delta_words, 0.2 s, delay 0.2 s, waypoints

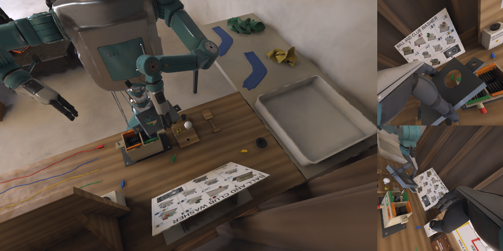R -406 489 340, 18 98 -11, 83 -21 -51, 35, tips 15 22 124, 24 71 125, 6 72 125. L -127 623 417, -21 97 10, -59 -21 78, 96, tips 15 12 123, 21 -106 124, 4 -104 125. Base. Camera 863, 0 86 51, 100 0 0

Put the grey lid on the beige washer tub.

R away 1 cw 1 open 1t500500500i500499500m500500500 L left 80 up 10 near 40 tipnear 7 cw 12 tipright 10 close 8t500492503i500506502m500503500 B500500500
